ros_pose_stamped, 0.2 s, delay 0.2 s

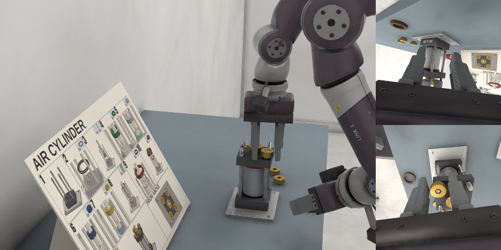R 452 23 141, 0 0 -100, 97 26 0, 34. L 351 91 80, 66 -48 -58, 59 81 0, 42. Base. Camera 173 1162 633, 34 -87 -35, -93 -37 1
right_pose: {position: {x: 0.4519, y: 0.0233, z: 0.1414}, orientation: {x: -0.610, y: -0.793, z: 0.000, w: 0.001}}
right_gripper: {position: 0.0342}
left_pose: {position: {x: 0.3506, y: 0.0908, z: 0.0796}, orientation: {x: 0.275, y: 0.844, z: -0.144, w: 0.437}}
left_gripper: {position: 0.0420}
base: {forward: 0.0000, left: 0.0000, turn_left: 0.000}

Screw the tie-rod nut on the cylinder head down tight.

right_pose: {position: {x: 0.4442, y: 0.0172, z: 0.1409}, orientation: {x: -0.175, y: -0.985, z: 0.001, w: 0.001}}
left_pose: {position: {x: 0.3504, y: 0.0905, z: 0.0797}, orientation: {x: 0.276, y: 0.844, z: -0.143, w: 0.436}}
